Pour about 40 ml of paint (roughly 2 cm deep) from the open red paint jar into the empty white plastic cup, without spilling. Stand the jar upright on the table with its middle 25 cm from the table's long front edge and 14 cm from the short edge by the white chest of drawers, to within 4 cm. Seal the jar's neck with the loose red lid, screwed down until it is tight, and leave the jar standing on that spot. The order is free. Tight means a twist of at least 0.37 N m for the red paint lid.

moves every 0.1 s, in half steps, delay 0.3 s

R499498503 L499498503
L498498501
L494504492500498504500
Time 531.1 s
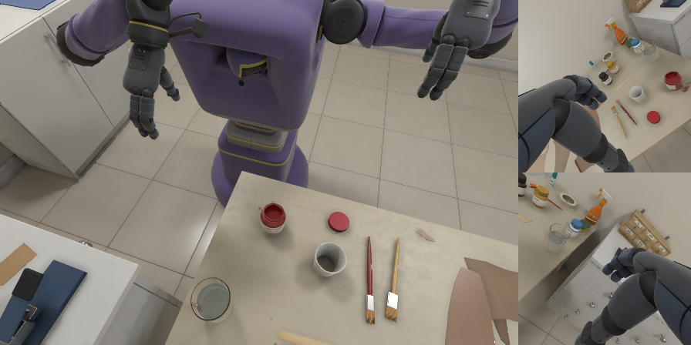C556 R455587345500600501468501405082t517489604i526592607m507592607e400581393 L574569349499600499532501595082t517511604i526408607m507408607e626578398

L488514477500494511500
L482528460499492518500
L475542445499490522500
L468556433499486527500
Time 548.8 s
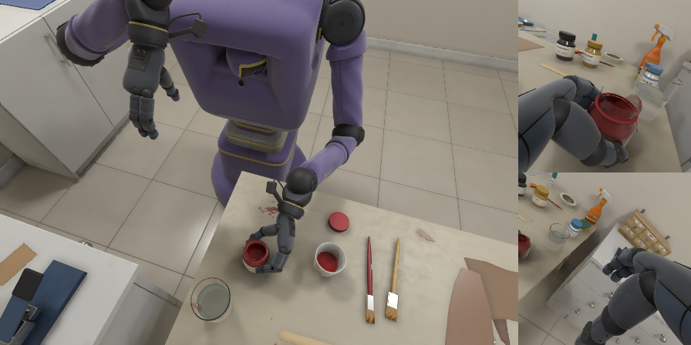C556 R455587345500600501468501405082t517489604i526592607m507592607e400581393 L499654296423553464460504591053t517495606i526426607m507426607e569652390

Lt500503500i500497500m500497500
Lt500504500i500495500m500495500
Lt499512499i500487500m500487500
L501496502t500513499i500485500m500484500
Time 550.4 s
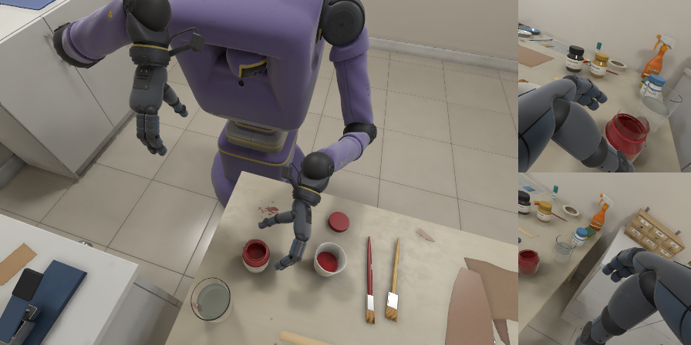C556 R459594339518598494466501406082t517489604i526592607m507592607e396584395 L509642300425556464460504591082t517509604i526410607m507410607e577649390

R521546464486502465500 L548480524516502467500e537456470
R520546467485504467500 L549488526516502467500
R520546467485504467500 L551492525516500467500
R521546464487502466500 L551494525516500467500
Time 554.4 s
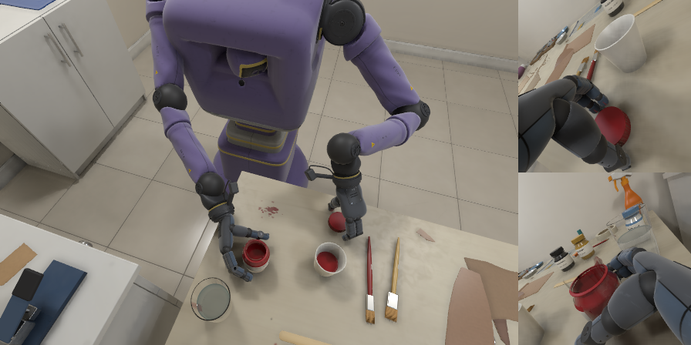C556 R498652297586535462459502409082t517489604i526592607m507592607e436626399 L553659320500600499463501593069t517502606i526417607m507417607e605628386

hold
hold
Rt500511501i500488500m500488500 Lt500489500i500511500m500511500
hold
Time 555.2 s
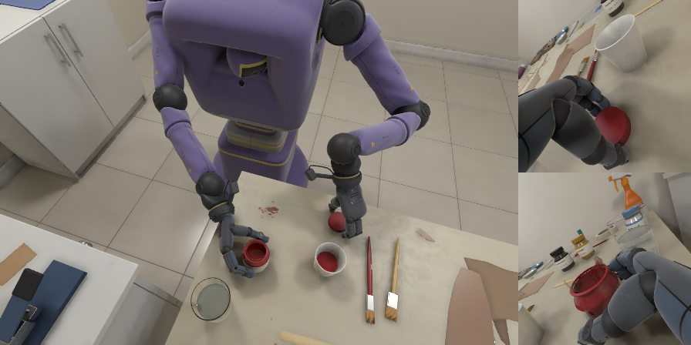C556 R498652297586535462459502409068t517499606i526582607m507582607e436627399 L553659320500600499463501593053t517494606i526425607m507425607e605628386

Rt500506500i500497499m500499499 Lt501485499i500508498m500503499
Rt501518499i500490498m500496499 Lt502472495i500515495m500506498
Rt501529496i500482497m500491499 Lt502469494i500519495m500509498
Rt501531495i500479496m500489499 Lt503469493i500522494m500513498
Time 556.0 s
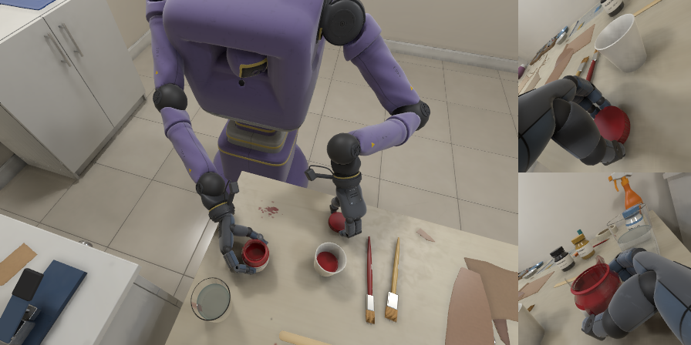C556 R498652297586535462459502409053t518507606i526576606m507576606e436627399 L553659320500600499463501593044t516490606i526430607m507430607e605628386

L499462503
L497446503
L496438502
L496436502e495482474
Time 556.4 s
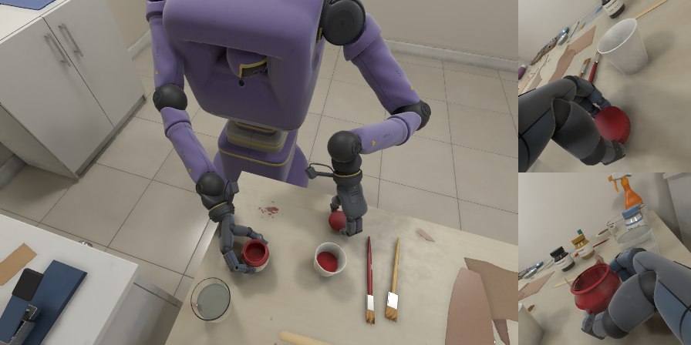C556 R498652297586535462459502409053t518507606i526575606m507575606e436627399 L553656320500600499463501593044t516490606i526431607m507431607e605628386

L496440502e493482475
L498448501e493486479
L498462501
Lt505469493
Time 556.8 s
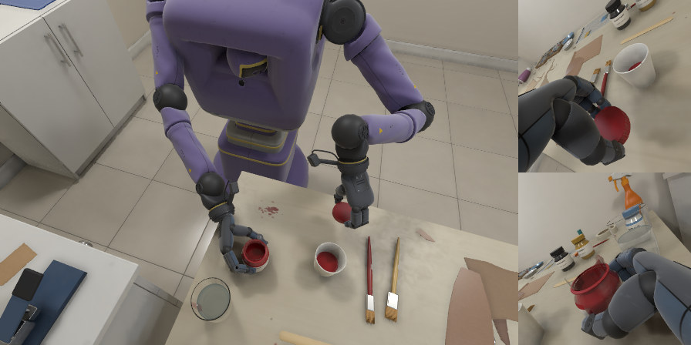C556 R498652297586535462459502409053t518507606i526575606m507576606e436627399 L552643320500600499463501593044t516490606i526431607m507431607e604625382

Rt499531494 L499494503
hold
hold
hold
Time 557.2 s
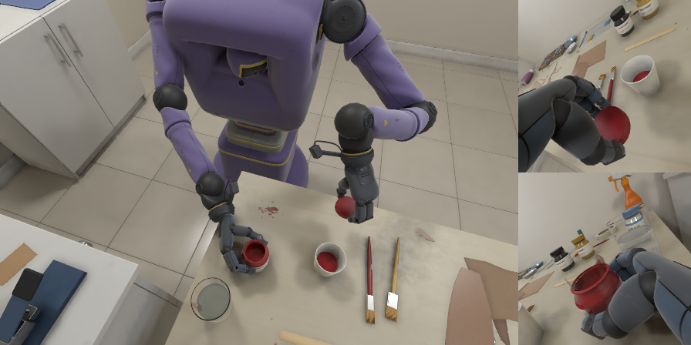C556 R498652297586535462459502409053t518507606i526575606m507576606e436627399 L552637320500600499463501593044t516490606i526431607m507431607e603622379

L480492494500492500500
L460486483500484500500e445510457
R497498503 L446484478500480500500e452476442
L444484479500480500500e470438437
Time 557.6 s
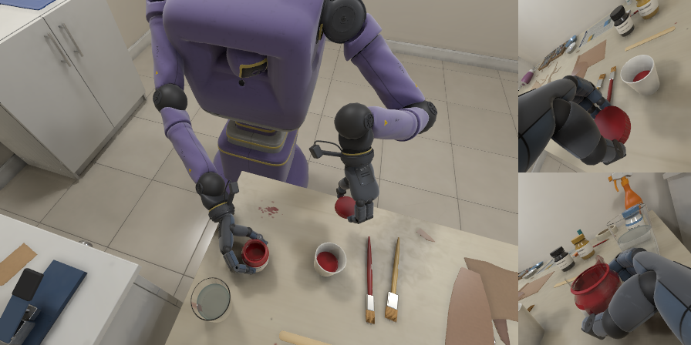C556 R498652297586535462459502409053t518507606i526575606m507576606e436627399 L552637320500600499462501592044t517490606i526431607m507431607e603622379

L449484479498480501500e475424439
L444484479498478501500e461420438
L437482478500476500500e446420439
L431480474500472500500e431424443
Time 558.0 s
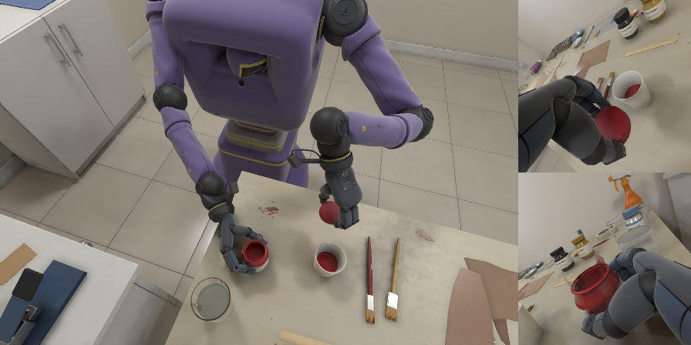C556 R498652297586535462459502409053t518507606i526575606m507576606e436626399 L541635315500600499449501586044t517490606i526431607m507431607e594617368

L424482468500470500500e412432450
L417482462500466500500e393442456
L415488461500466500500e382456467
Rt498531494 L416496465500466500500e382470481
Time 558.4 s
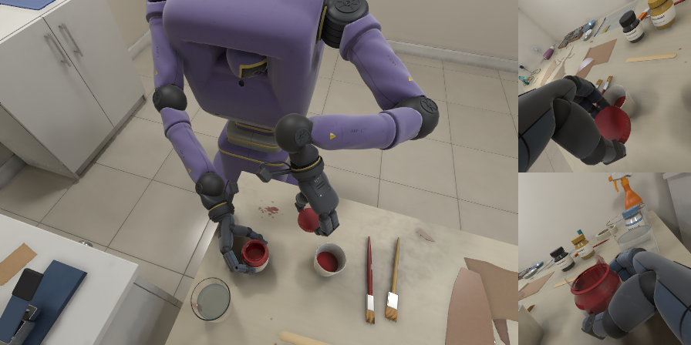C556 R498652297586535462459502409053t518507606i526575606m507576606e436627399 L527632309501600499433501574044t517490606i526431607m507431607e583600355

R500498504 L425504470498470501500e388476489
L434510475498474501500e399478499
L450510481498480501500e417482505
L466508487498486501500e435488507
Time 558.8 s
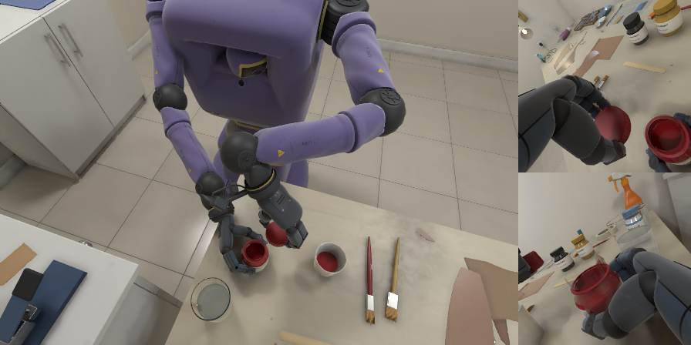C556 R498652297586535462459502409053t517507606i526575606m507576606e436626399 L508631301501600500416501554044t517490606i526431607m507431607e559590348

L482504495e462494504
hold
hold
L501496502
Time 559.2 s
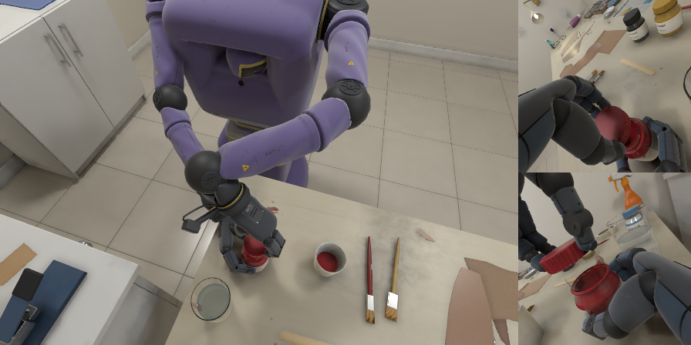C556 R498652297586535462459502409053t517507606i526575606m507576606e436627399 L498633297501600499409501542044t517490606i526431607m507431607e541586348

hold
L499502503
L499508503
L498512501
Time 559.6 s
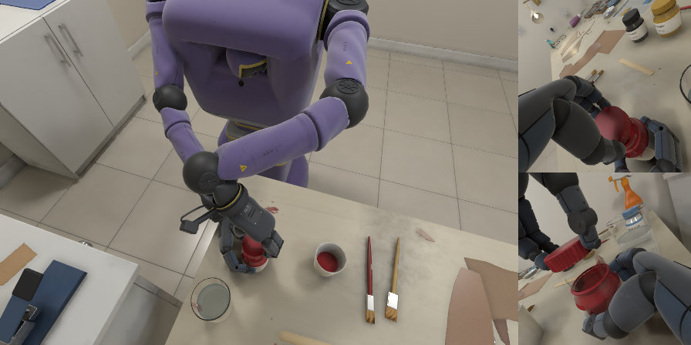C556 R498652297586535462459502409053t517507606i526575606m507576606e436627399 L498633296501600499410501543044t517490606i526431607m507431607e540585348

L498510501
L499504503
hold
hold
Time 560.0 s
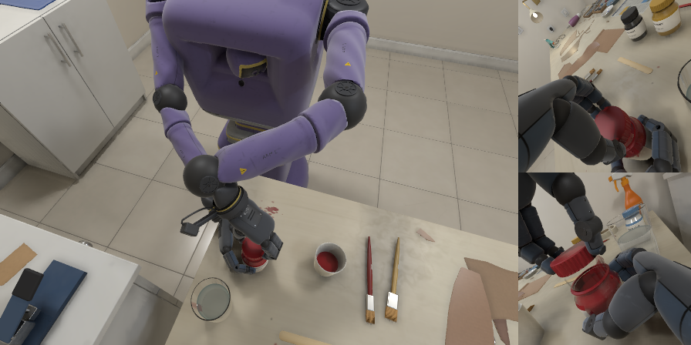C556 R498652297586535462459502409053t517507606i526575606m507576606e436627399 L498636296501600499410501543044t517490606i526431607m507431607e540586348

hold
hold
L502498504
hold
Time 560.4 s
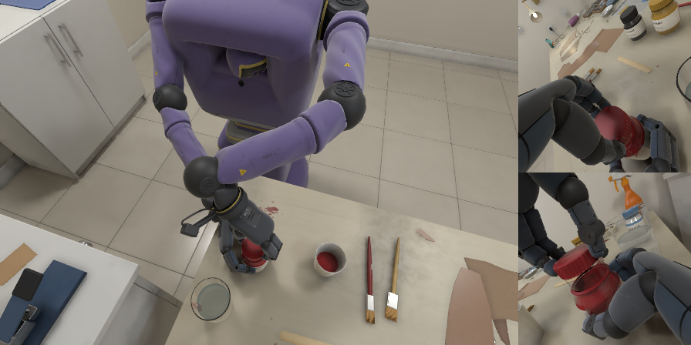C556 R498652297586535462459502409053t517507606i526575606m507576606e436627399 L498636296501600499410501543044t517490606i526431607m507431607e539587348

hold
hold
L501498506
L500498509
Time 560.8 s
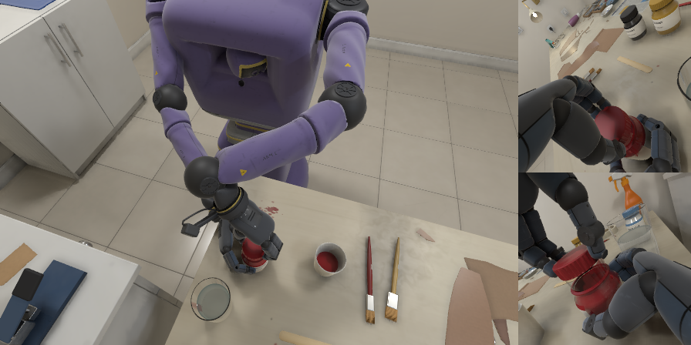C556 R498652297586535462459502409053t517507606i526575606m507576606e436627399 L498636296501600499410501543044t517490606i526431607m507431607e540587348

L499502507
L499504503
L499508503
L499508503
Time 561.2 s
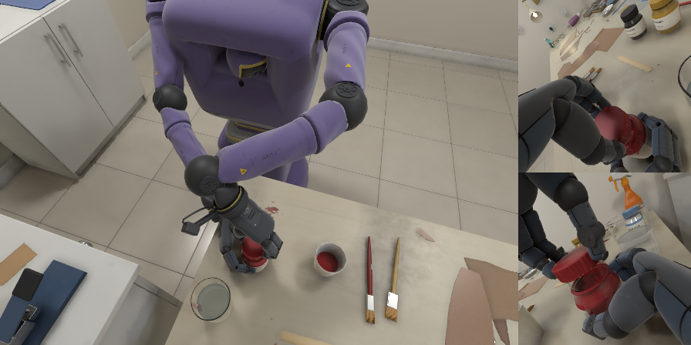C556 R498652297586535462459502409053t517507606i526576606m507576606e436627399 L498637297501600499410501543044t517490606i526431607m507431607e540587348

L499510503
L499514503
L499516503
hold
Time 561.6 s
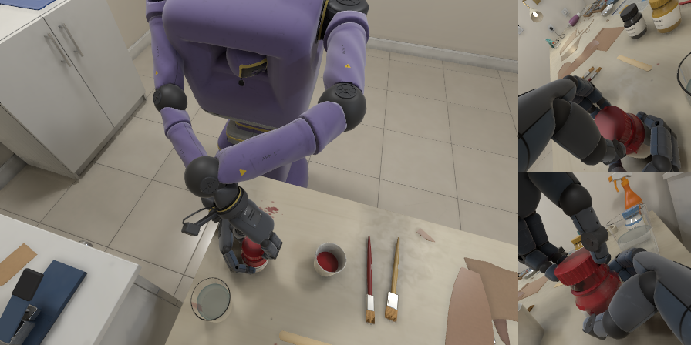C556 R498652297586535462459502409053t517507606i526576606m507576606e436627399 L498638297501600498409502542044t517490606i526431606m507431606e540588348

L500516504503500501500
hold
hold
L499506503
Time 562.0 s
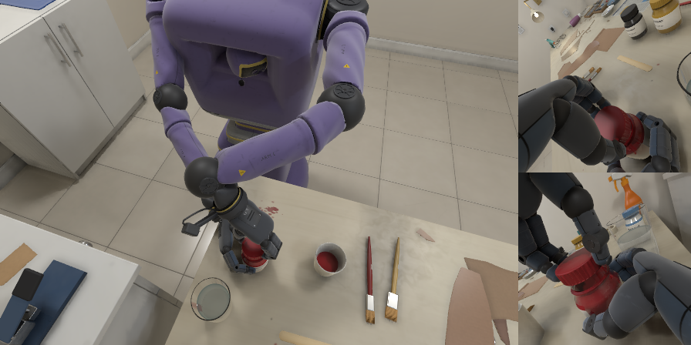C556 R498652297586535462459502409053t517507606i526576606m507576606e437627399 L498638297502600498409502542044t517491606i526431606m507431606e539588349

L501500502
L502500499
L504502498
L504504498
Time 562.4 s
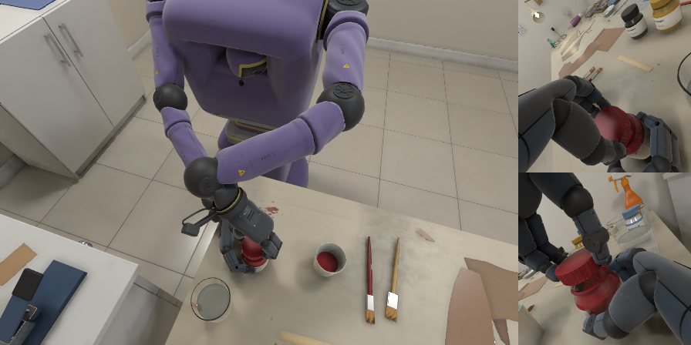C556 R498652297586535462459502409053t517507606i526576606m507576606e437627399 L498638297502600498409502542044t517491606i526431606m507431606e539588349

hold
L502500504
L502502504
L499504503
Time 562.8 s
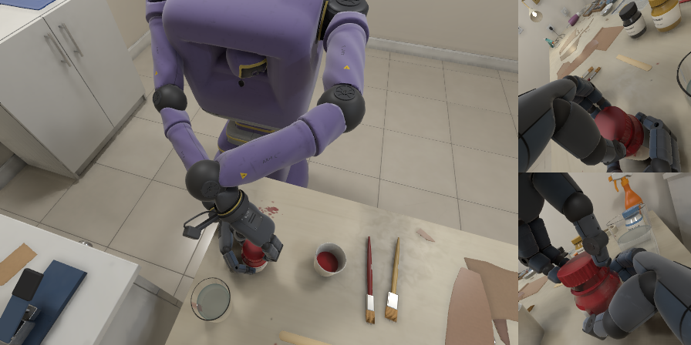C556 R498652297586535462459502409053t517507606i526576606m507576606e436627399 L498639296501600499409501542044t517491606i526431606m507431606e540588348

L499504503
hold
hold
L501502502500522500500
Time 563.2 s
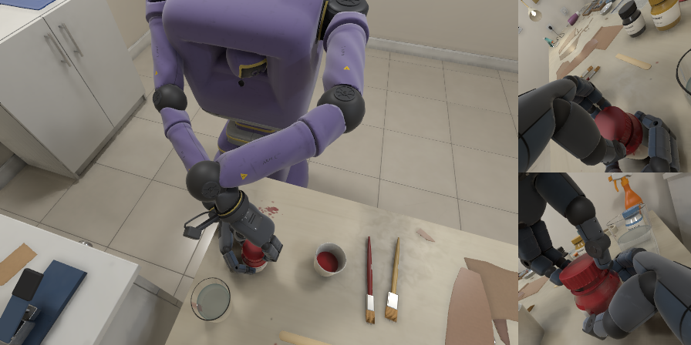C556 R498652297586535462459502409053t517507606i526576606m507576606e436627399 L498639296501600499409501542044t517491606i526431606m507431606e540589348

L501502502500546500500
L503502501500570500500e560490493
L501502502500586500500
L501502502500594500500
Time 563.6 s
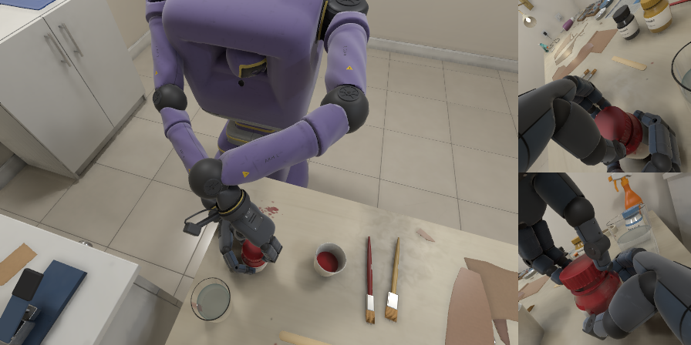C556 R498652297586535462459502409053t517507606i526576606m507576606e436627399 L498639296500600499415501552044t517491606i526431606m507431606e542589348

L501500502500596500500e581492505
L500500504499598498500
L500500504500596500500
L500500504500594500500e559502513
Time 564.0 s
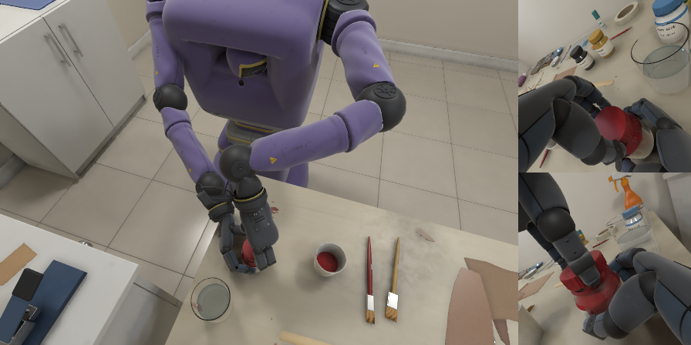C556 R498652297586535462459502409053t517507606i526576606m507576606e436627399 L499640296500600499462501593044t517491606i526431606m507431606e558587347

L498500505500592500500e544494511
L498500505500582500500t502469492
L498500505500572500500
L500498504501566502500e505504502
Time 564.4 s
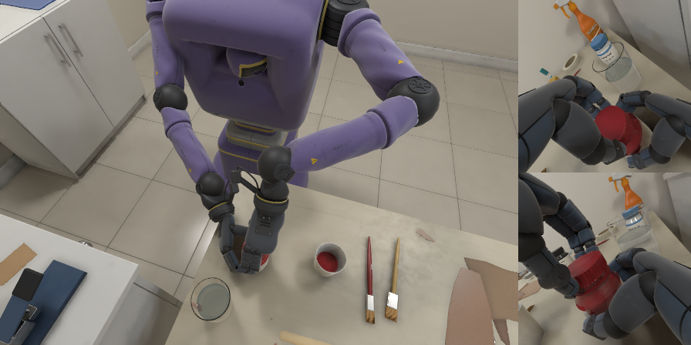C556 R498652297586535462459502409053t516507606i526575606m507575606e436627399 L499640296499600499531501595044t518490606i526431607m507431607e573585350

L500498504501562502500
L500498504500562500500
L498498505500564500500
L498498505500566500500e468540492
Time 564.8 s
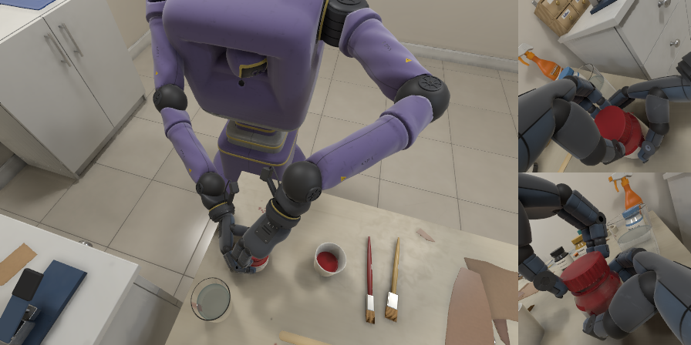C556 R498652297586535462459502409053t516507606i526575606m507575606e436627399 L499640295498600500575502566044t517490606i526430607m507430607e578585351

L498498505499570498500e453552493
L498498505500568500500e437550491
L501498506500562500500
L501498506500552500500
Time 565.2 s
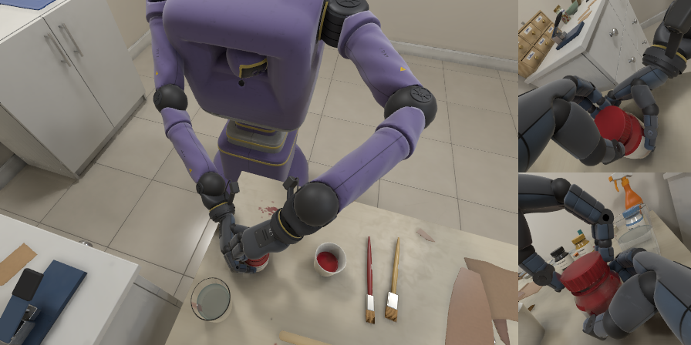C556 R499652297586535462459502409052t516507606i526575606m507575606e436627399 L499640295498600500597502524044t516490606i526430607m507430607e575591351

Rt501531494i500478496m500488499 L501498506500530500500
hold
hold
L500496504501500497500t505471494i500521494
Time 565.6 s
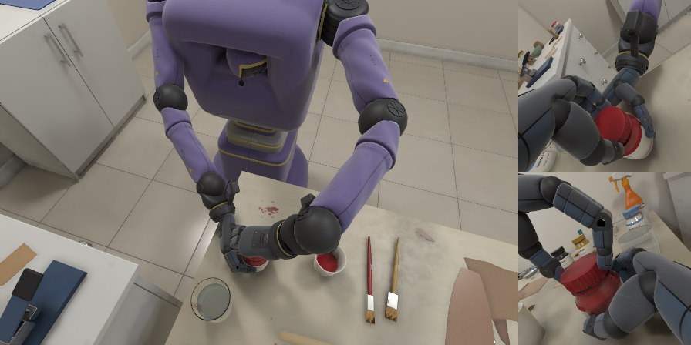C556 R499652297586535462459502409053t516507605i526575606m507575606e437627399 L499640295497600501598503482044t516490605i526430607m507430607e563597349

Lt503486498i500510498m500506499
Lt500501500i500499500m500499500
Lt500502500i500497500m500497500
Lt500504500i500496500m500496500
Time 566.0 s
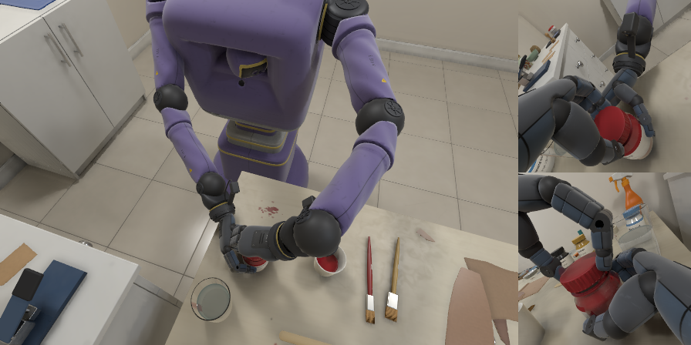C556 R499652297586535462459502409053t516506605i526575606m507575606e437627399 L499640295498600501598503481044t516490605i526430607m507430607e562597349

Lt501512500i500489500m500489500
L499498503t501513499i500487499m500486499
Lt501508500i500492500m500491500
Lt501502500i500498500m500498500
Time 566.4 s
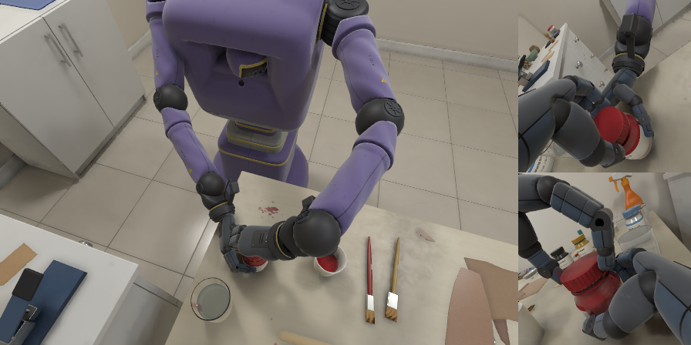C556 R498652297586535462459502409052t517507605i526575606m507575606e436627399 L499640295498600501598502480051t515493605i526426607m507426607e562597349

L499496503499490498500
L499494503499474498500
L500494504499456498500t500499500
L500494504500438500500
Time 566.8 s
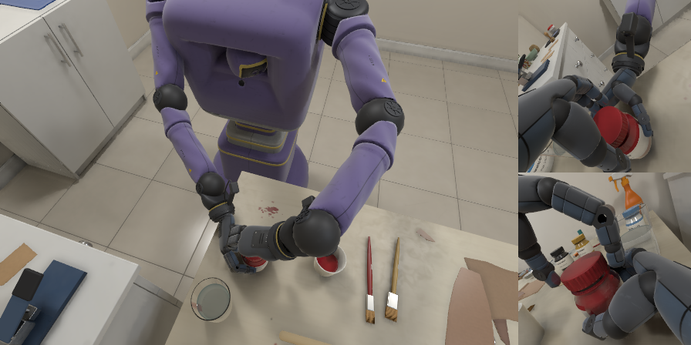C556 R498652297586535462459502409052t517507605i526575606m507575606e436627399 L499640295498600501598502482071t516503605i526417607m507417607e562597349

L499496503498428501500
L499496503498428501500
L499496503501430502500
L499496503501432502500e512502503
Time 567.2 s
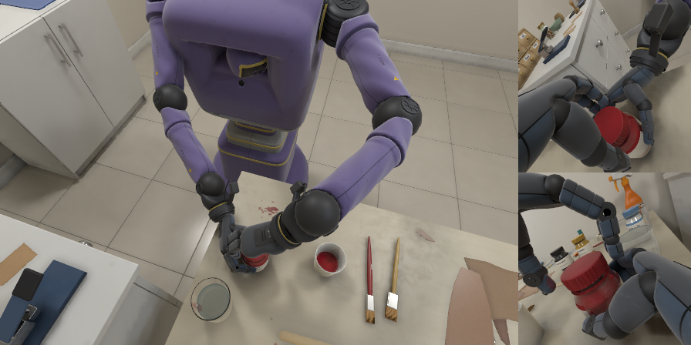C556 R498652297586535462459502409052t517507605i526575606m507575606e436627399 L499639296499600500598501519069t517502605i526417607m507417607e571597350

L499496503500432500500
L497498503500430500500
L497496503500428500500
L499496503500420500500
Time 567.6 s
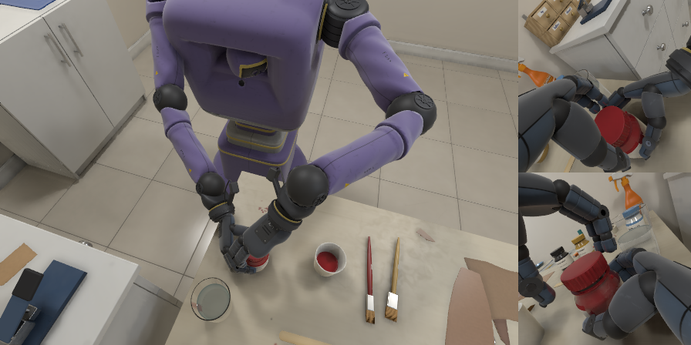C556 R498652297586535462459502409052t517507605i526575606m507575606e436627399 L499639296499600499575502566069t517502605i526417607m507417607e578596352

L500496500500412500500
L498498501500404500500e436502485
L498498501500398500500
L499498503500396500500
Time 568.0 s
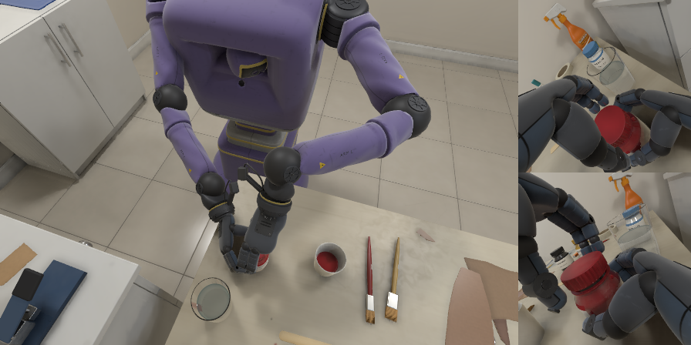C556 R498652297586535462459502409052t517507605i526575606m507575606e436627399 L499639296499600499528501596069t517502605i526417607m507417607e575596351

L500498504500396500500e401504494
L500498504499408498500
L499496503499428498500
L499500503502456499500
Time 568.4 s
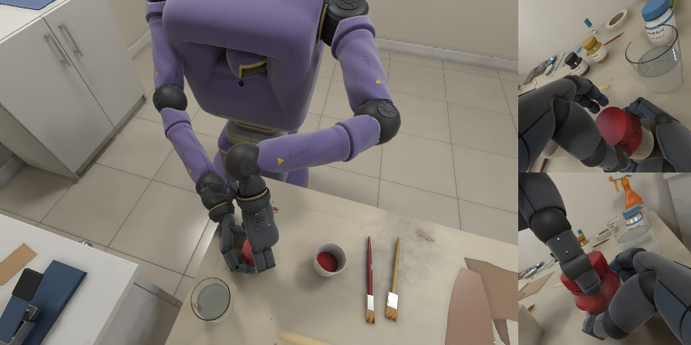C556 R498652297586535462459502409052t517507605i526575606m507575606e436627399 L499640296500600499453501588069t517502605i526417607m507417607e560597348

hold
L500498504500498500500
hold
Lt500497500i500502500m500502500
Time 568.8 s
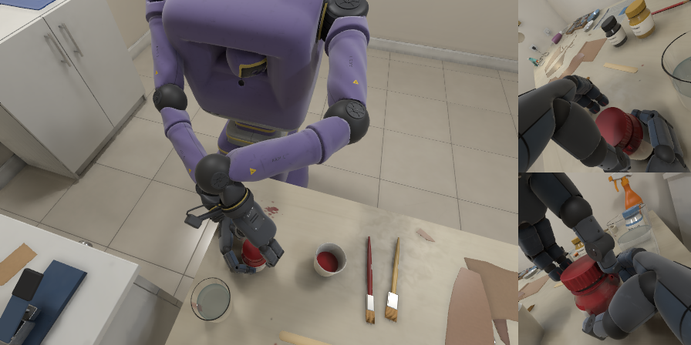C556 R498652297586535462459502409052t517507605i526575606m507575606e436627399 L498639296501600499419501559069t517502605i526417607m507417607e545598349

Lt500487500i500511500m500511500
hold
Lt500488500i500511500m500511500
Lt500502500i500512500m500512500
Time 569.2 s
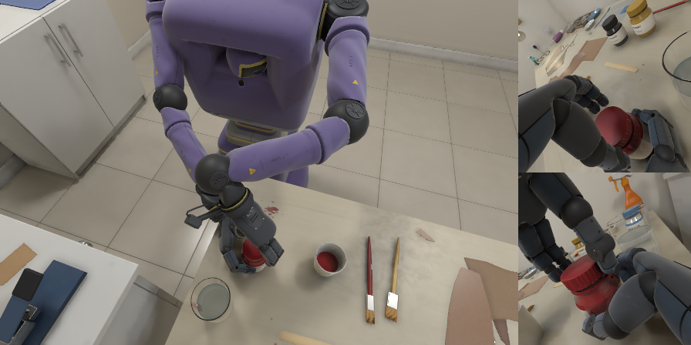C556 R498652297586535462459502409052t517507605i526575606m507575606e436627399 L498640297501600499419501559066t517500606i526418607m507418607e545598349

L501496502t500497500i500502499m500501499
Lt501484499i500508498m500503499
Lt502470495i500513496m500504498
Lt503468493i500517495m500509498
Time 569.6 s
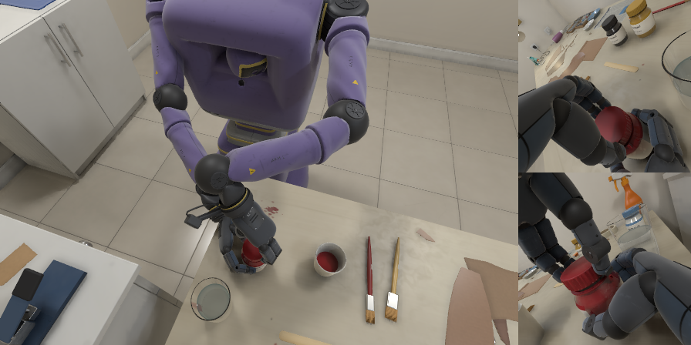C556 R498652297586535462459502409052t517507605i526575606m507575606e436627399 L498640297501600499419501559047t516494606i526431607m507431607e545598349

Lt503468492i500521494m500512497
Lm500513497
L501500502500510500500
L501504502500526500500
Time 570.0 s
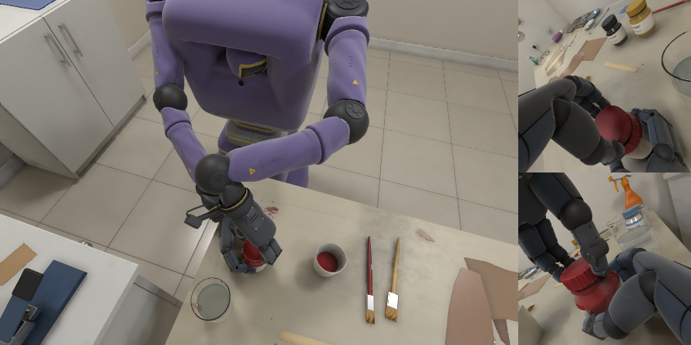C556 R498652297586535462459502409052t517507605i526575606m507575606e437627399 L498640297501600499419501559044t516489606i526430607m507430606e545598349

L501504502498552501500
L501504502498578501500e571496497
L501504502500596500500
L501504502502604499500
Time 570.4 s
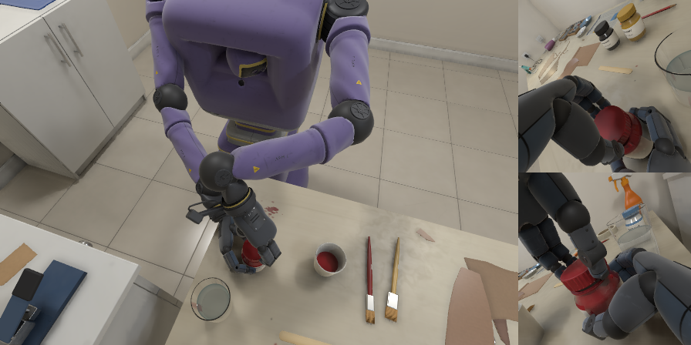C556 R498652297586535462459502409052t517507605i526575606m507575606e437627399 L498640297500600499428501570043t515490605i526430606m507430606e547598349

L499502503500606500500
L500502504500606500500e569494513
L500502504500598500500e553484511
L500502504500584500500t505469493m500512498
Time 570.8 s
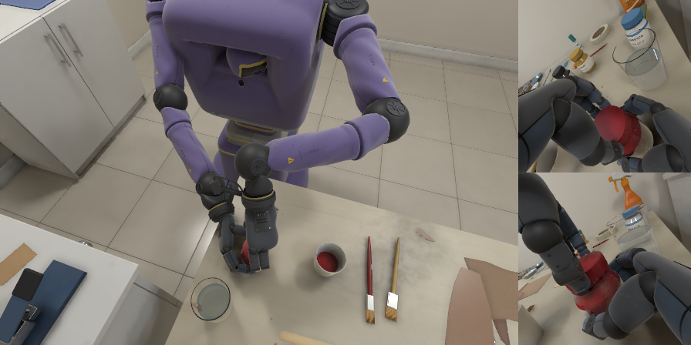C556 R498652297586535462459502409052t517507605i526575606m507575606e437627399 L499640296500600499492501600043t515490605i526430606m507430606e565597349

L500500504500578500500
L498500505500574500500
L499502507501570502500
L499502507502568499500
